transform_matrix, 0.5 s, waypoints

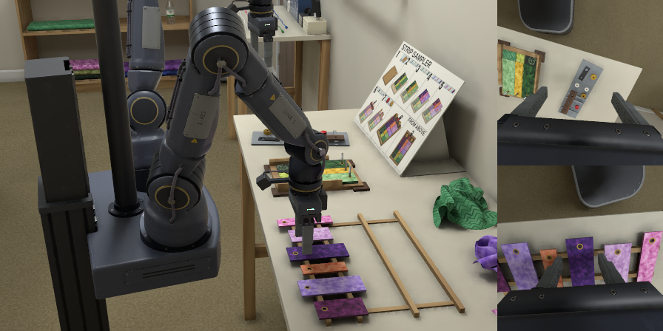R 313 -273 900, 0 0 -100, 17 99 0, 60. L 420 339 1127, 0 0 -100, 0 100 0, 110. Base. Camera -131 -1337 1629, 26 86 -43, 95 -30 -1
right matrix: -0.986 0.169 -0.001 0.313 0.169 0.986 -0.002 -0.273 0.000 -0.002 -1.000 0.900; gripper: 0.060
left matrix: -1.000 0.000 -0.002 0.420 0.000 1.000 0.000 0.339 0.002 0.000 -1.000 1.127; gripper: 0.110
base: 0.000 0.000 0.000

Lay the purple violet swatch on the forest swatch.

right matrix: -0.986 0.168 -0.001 0.314 0.168 0.986 -0.002 -0.272 0.001 -0.002 -1.000 0.875
left matrix: -1.000 0.000 -0.001 0.421 0.000 1.000 0.000 0.339 0.001 0.000 -1.000 1.127
